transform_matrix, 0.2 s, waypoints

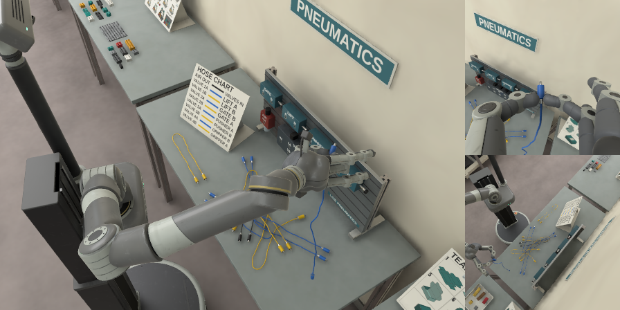R 691 -226 700, 78 51 -36, 60 -77 22, 6, tips 0 -18 159, 30 94 177, 0 11 161, -30 94 177. Base. Camera 299 -835 1515, 14 63 -76, 97 -24 -2
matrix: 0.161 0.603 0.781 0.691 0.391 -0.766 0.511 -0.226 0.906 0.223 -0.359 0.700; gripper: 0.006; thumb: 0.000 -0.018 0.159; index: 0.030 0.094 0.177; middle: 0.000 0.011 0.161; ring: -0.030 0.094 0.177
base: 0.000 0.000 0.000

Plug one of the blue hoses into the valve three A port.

gripper: 0.000; thumb: 0.000 -0.005 0.151; index: 0.030 0.094 0.176; middle: 0.000 -0.005 0.151
